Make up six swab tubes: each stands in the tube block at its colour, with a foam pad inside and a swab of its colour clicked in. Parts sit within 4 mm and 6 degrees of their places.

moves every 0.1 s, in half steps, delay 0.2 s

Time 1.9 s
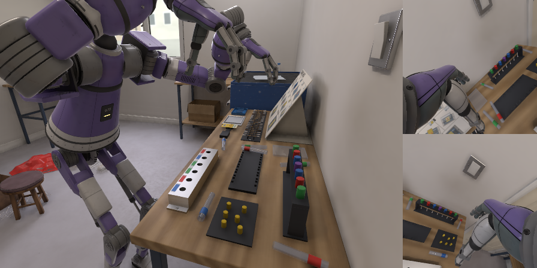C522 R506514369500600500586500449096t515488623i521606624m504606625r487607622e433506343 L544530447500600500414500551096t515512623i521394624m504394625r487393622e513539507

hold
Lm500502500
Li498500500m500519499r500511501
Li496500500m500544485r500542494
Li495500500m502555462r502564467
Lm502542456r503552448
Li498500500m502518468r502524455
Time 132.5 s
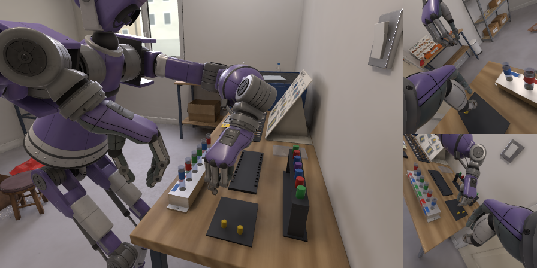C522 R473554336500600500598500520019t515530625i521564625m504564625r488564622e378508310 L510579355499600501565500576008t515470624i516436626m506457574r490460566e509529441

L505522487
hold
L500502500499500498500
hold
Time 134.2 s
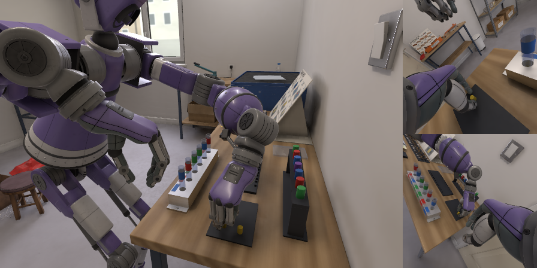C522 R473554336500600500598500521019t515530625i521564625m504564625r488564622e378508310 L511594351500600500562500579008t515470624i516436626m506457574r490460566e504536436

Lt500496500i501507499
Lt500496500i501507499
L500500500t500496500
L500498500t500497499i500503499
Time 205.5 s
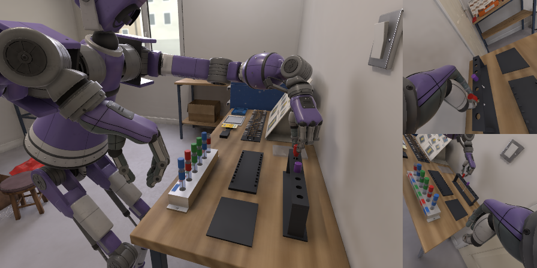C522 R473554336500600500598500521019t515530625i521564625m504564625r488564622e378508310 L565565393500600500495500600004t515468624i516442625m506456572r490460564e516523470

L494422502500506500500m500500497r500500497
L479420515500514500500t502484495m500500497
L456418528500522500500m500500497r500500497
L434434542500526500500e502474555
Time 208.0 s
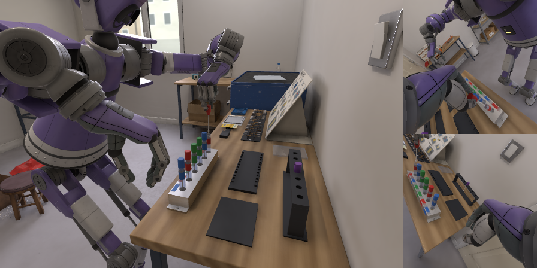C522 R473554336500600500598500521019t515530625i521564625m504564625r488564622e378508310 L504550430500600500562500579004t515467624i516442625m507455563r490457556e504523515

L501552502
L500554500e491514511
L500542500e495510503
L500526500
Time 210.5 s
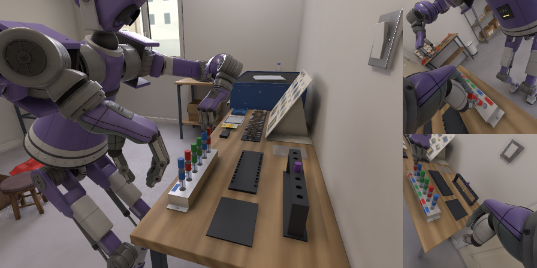C522 R473554336500600500598500521019t515530625i521564625m504564625r488564622e378508310 L504568430500600499561501579004t515467624i516442625m507455563r490457556e501530517

L500496500
hold
hold
L500506500
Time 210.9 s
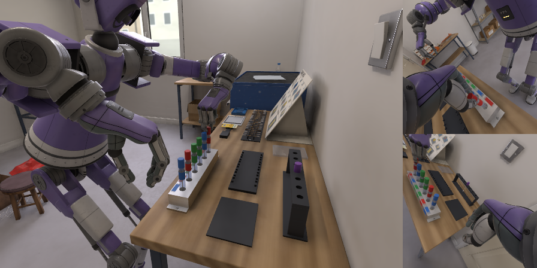C522 R473554336500600500598500521019t515530625i521564625m504564625r488564622e378508310 L503568430500600499562501579004t515467624i516442625m507455563r490457556e502530517

L500510500
hold
hold
L500500500
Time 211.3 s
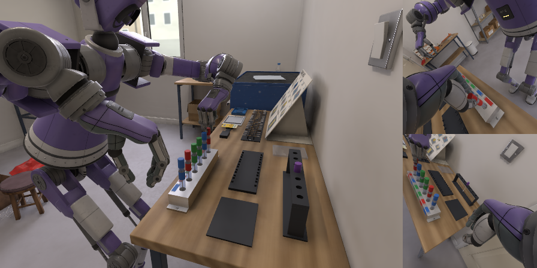C522 R473554336500600500598500521019t515530625i521564625m504564625r488564622e378508310 L503568430500600499561501579004t515467624i516442625m507455563r490457556e501530517

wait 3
L500502500500498500500t501486496i502514495
L502504499500496500500t501494498i501506498
L502504499500494500500t500501500i500499500
L501504502500494500500t500501500
L501504502500494500500t500502500i500498500
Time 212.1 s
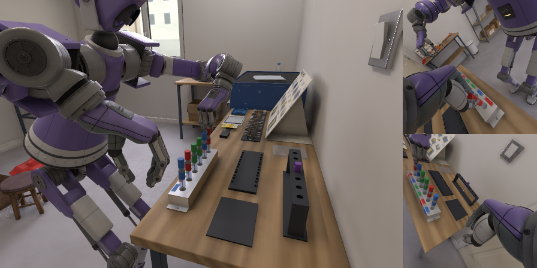C522 R473554336500600500598500521019t515530625i521564625m504564625r488564622e378508310 L503568430500600499559501580005t515468624i516441625m507455563r490457556e501530517

L500500500t500502500i499498500
L500486500500498500500t500504500i499495500m500500501
L498468501t500506500i499492500m500499503r500502505
L493444505t500504500i500493500m500502507r500503506
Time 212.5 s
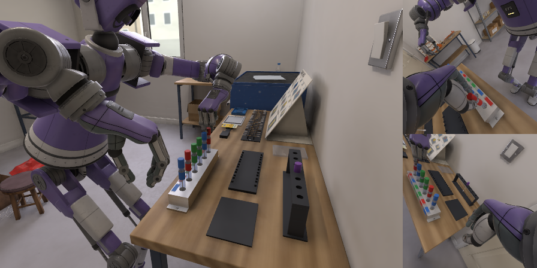C522 R473554336500600500598500521019t515530625i521564625m504564625r488564622e378508310 L504568430500600499557501582010t515471624i515438625m507455563r490457556e501530518

L486426508500504500500m500501504r500502508
L478416513500506500500m500503505
L473420517500506500500m500501504r500500504
L473432517500506500500e499466508
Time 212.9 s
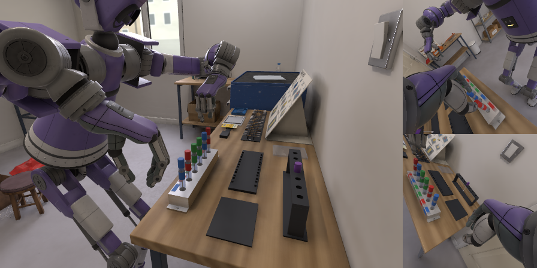C522 R473554336500600500598500521019t515530625i521564625m504564625r488564622e378508310 L501553431500600499559501581016t515475624i515431625m507457569r490460564e502524518

L477446516
L482470513501502502500m499499502
L490492507501502502500
L495500503
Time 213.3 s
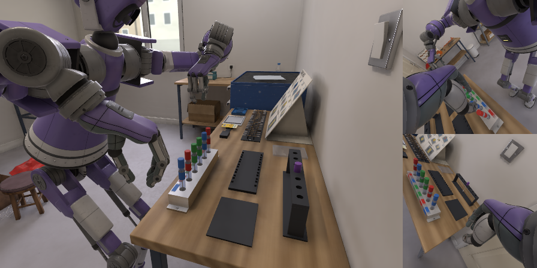C522 R473554336500600500598500521019t515530625i521564625m504564625r488564622e378508310 L496541435501600499561500579016t515475624i515431625m507457573r490460566e501519520

hold
hold
hold
hold
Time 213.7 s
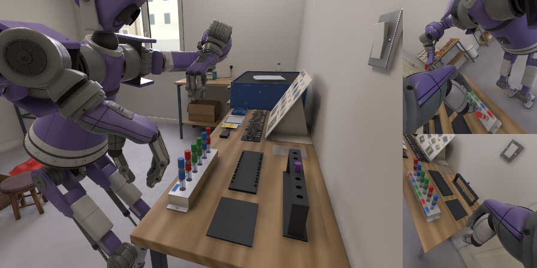C522 R473554336500600500598500521019t515530625i521564625m504564625r488564622e378508310 L495541435500600499562501579016t515475624i515430625m506457574r490460566e501519520

hold
hold
hold
hold
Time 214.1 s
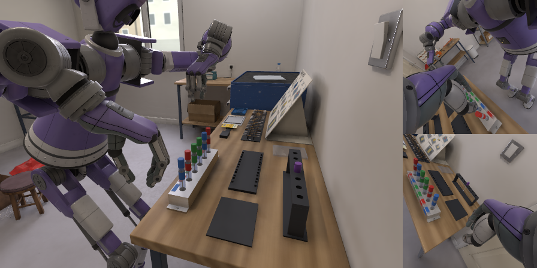C522 R473554336500600500598500521019t515530625i521564625m504564625r488564622e378508310 L495541435500600499562501579016t515475624i515430625m506457574r490460566e501519520

hold
hold
hold
hold
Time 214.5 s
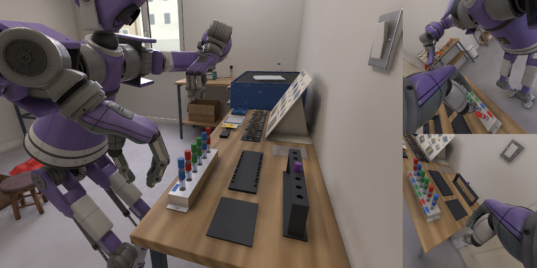C522 R473554336500600500598500521019t515530625i521564625m504564625r488564622e378508310 L495541435500600499562501579016t515475624i515430625m506457574r490460566e501519520

done
